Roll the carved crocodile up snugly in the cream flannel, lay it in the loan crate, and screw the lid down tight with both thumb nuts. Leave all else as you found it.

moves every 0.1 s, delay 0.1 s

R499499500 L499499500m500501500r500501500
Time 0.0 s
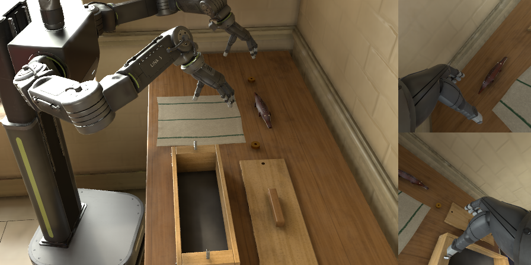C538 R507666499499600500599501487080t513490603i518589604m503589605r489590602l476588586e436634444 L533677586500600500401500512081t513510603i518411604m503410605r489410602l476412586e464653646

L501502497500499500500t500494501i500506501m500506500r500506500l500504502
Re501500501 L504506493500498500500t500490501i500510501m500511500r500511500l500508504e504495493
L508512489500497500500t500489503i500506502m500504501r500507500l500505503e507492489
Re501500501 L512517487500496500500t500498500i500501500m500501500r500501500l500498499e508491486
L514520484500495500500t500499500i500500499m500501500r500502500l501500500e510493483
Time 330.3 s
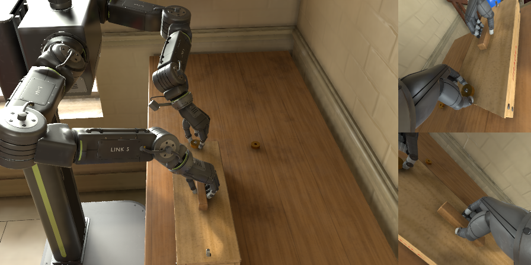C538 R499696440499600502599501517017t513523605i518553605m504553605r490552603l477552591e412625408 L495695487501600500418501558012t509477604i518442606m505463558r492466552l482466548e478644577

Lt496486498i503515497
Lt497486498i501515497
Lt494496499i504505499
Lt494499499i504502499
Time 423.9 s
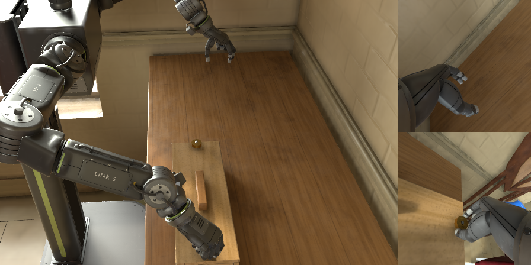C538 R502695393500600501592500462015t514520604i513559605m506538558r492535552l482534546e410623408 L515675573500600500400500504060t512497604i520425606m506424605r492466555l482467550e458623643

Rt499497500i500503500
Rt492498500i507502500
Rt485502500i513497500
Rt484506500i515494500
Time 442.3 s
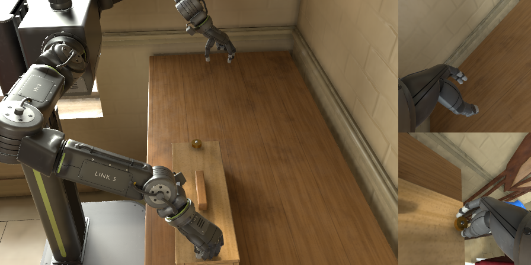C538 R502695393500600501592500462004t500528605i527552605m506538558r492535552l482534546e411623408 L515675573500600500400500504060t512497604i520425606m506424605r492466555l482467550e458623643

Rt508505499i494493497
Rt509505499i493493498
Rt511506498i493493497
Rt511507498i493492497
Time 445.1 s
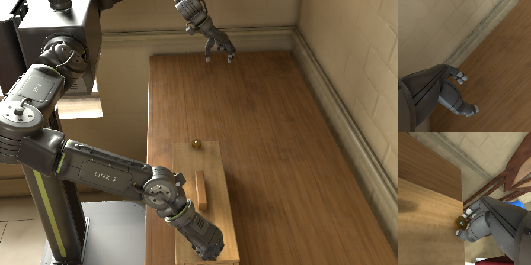C538 R502695393500600501592500462014t512521604i513557605m506538558r492535552l482534546e411623408 L515675573500600500400500504060t512497604i520425606m506424605r492466555l482467550e458623643

Rt503496500i499504500
Rt501496500i499504500
Rt496497500i504502500
Rt488501500i510499500
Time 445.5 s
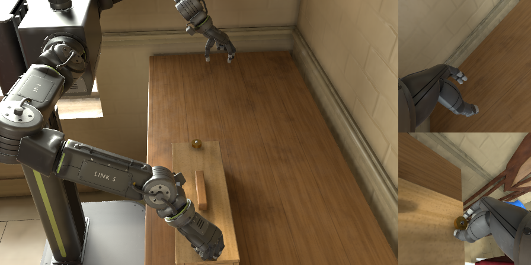C538 R502695393500600501592500462019t514518604i512561605m506538558r492535552l482534546e411623408 L515675573500600500400500504060t512497604i520425606m506424605r492466555l482467550e458623643

Rt484505500i515495500
Rt486508500i513493500
Rt495509499i506492499
Rt504511499i498490498
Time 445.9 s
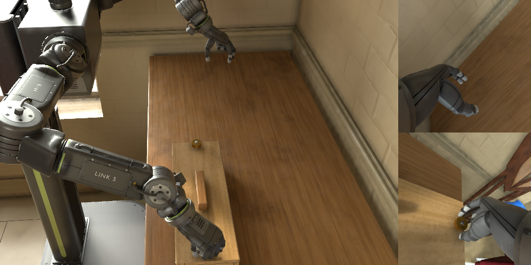C538 R502695393500600501592500462010t497524605i529555605m506538558r492535552l482534546e411623408 L515675573500600500400500504060t512497604i520425606m506424605r492466555l482467550e458623643

Rt508511499i493489498
Rt509506500
hold
Rt510505499i494492497
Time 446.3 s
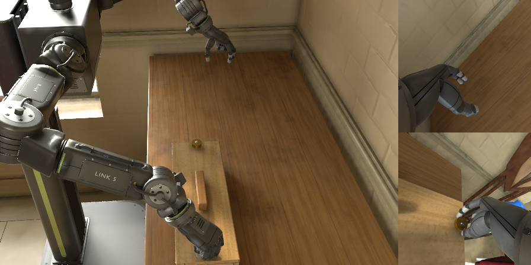C538 R502695393500600501592500462005t500528604i526553606m506538558r492535552l482534546e411623408 L515675573500600500400500504060t512497604i520425606m506424605r492466555l482467550e458623643

Rt510505498i493492496
Rt511506498i492492496
Rt511506498i492491497
Rt511507498i493491497
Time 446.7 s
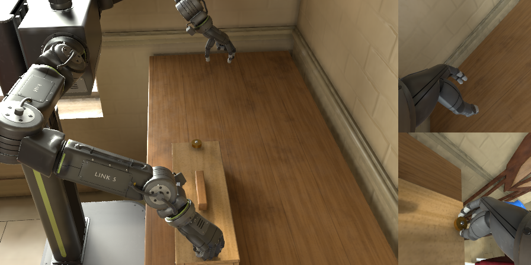C538 R502695393500600501592500462010t504525604i521556605m506538558r492535552l482534546e411623408 L515675573500600500400500504060t512497604i520425606m506424605r492466555l482467550e458623643

Rt511509497i494490497
Rt510510497
Rt506499500i498500500
Rt504497500i500503500
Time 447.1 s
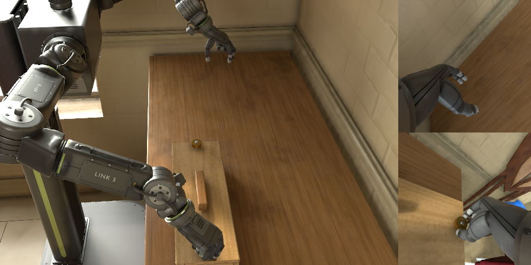C538 R502695393500600501592500462013t512522604i512558605m506538558r492535552l482534546e411623408 L515675573500600500400500504060t512497604i520425606m506424605r492466555l482467550e458623643

Rt503495500i500504500
Rt499497500i502503500
Rt491499500i508500500
Rt485504500i514496500
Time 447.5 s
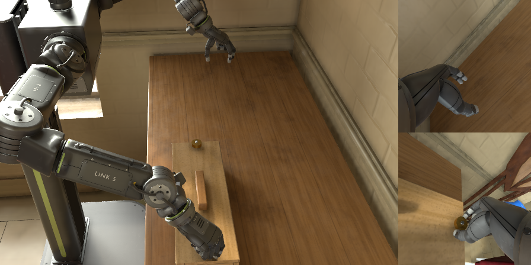C538 R502695393500600501592500462020t512518604i515562605m506538558r492535552l482534546e411623408 L515675573500600500400500504060t512497604i520425606m506424605r492466555l482467550e458623643

Rt484507500i514493500
Rt490508500i508492500
Rt499510500i500491499
Rt507511499i495489498
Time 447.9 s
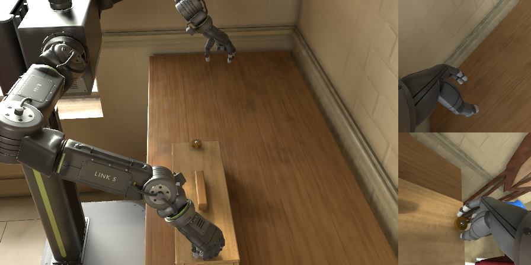C538 R502695393500600501592500462009t497524604i529555606m506538558r492535552l482534546e411623408 L515675573500600500400500504060t512497604i520425606m506424605r492466555l482467550e458623643

Rt509511499i493489497
Rt509505499i494492497
hold
Rt509505499i494492497
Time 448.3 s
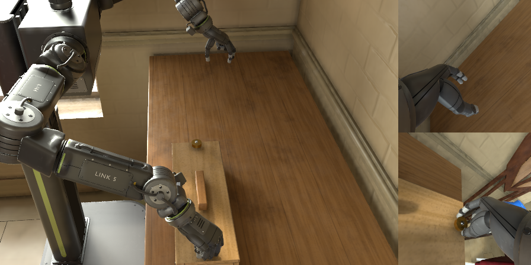C538 R502695393500600501592500462005t500528604i526553605m506538558r492535552l482534546e411623408 L515675573500600500400500504060t512497604i520425606m506424605r492466555l482467550e458623643

Rt509506499i494492497
Rt509506498i494492497
Rt509507498i494492497
Rt509507498i494491497
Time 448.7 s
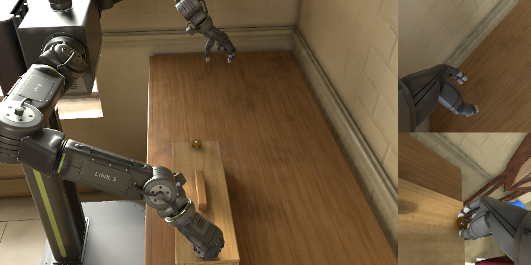C538 R502695393500600501592500462010t505524604i521556605m506538558r492535552l482534546e411623408 L515675573500600500400500504060t512497604i520425606m506424605r492466555l482467550e458623643

Rt508508498
Ri497490497
Rt501498500i500501500
Rt499495500i501504500
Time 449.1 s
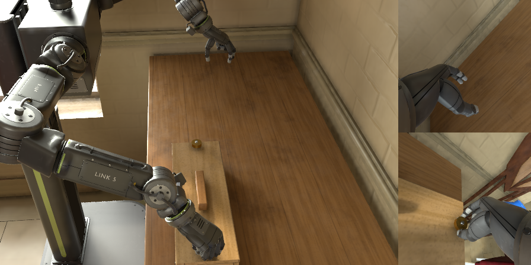C538 R502695393500600501592500462012t509522604i517557605m506538558r492535552l482534546e411623408 L515675573500600500400500504060t512497604i520425606m506424605r492466555l482467550e458623643

Rt498496500i502504500
Rt495498500i505501500
Rt491502500i508497500
Rt490506500i509494500
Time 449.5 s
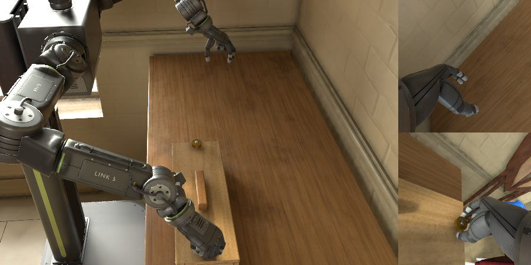C538 R502695393500600501592500462018t503519605i523560606m506538558r492535552l482534546e411623408 L515675573500600500400500504060t512497604i520425606m506424605r492466555l482467550e458623643

Rt493507499i506494499
Rt499508499i501493499
Rt505510499i496491498
Rt508511499i493489498
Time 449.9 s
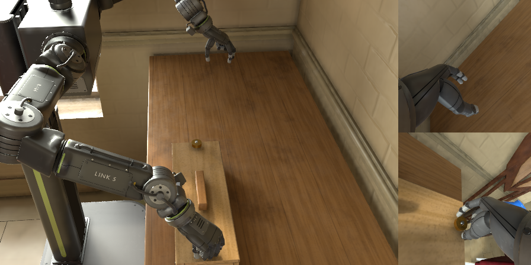C538 R502695393500600501592500462005t498528604i528553605m506538558r492535552l482534546e411623408 L515675573500600500400500504060t512497604i520425606m506424605r492466555l482467550e458623643

Rt509506500i494491498
hold
hold
hold
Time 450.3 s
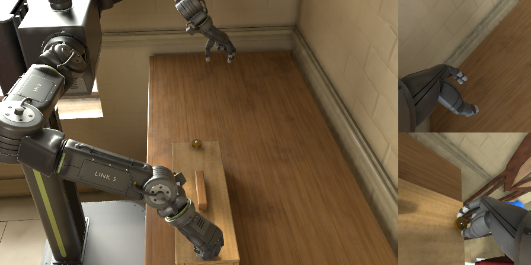C538 R502695393500600501592500462006t500528604i526554606m506538558r492535552l482534546e411623408 L515675573500600500400500504060t512497604i520425606m506424605r492466555l482467550e458623643

Ri495491497
Rt508506499
hold
hold
